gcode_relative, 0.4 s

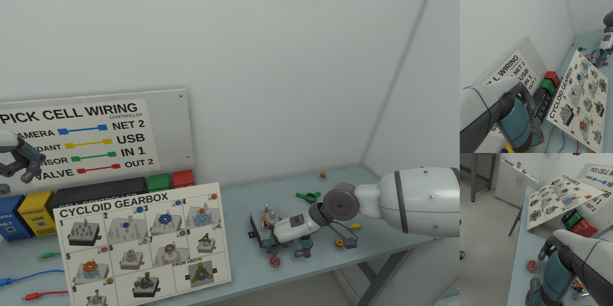R 423 -364 908, 0 0 -100, 53 85 0, 28, tips 24 25 133, 24 92 135, 9 55 92. L 643 217 1228, 0 0 -100, -65 76 0, 8, tips 24 -38 133, 26 -79 136, 9 -54 93. Base. Camera 129 -38 1553, 75 -35 -56, -42 -91 0

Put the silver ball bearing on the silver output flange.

T1 G91 G1 X4.7 Y5.8 Z-6.9
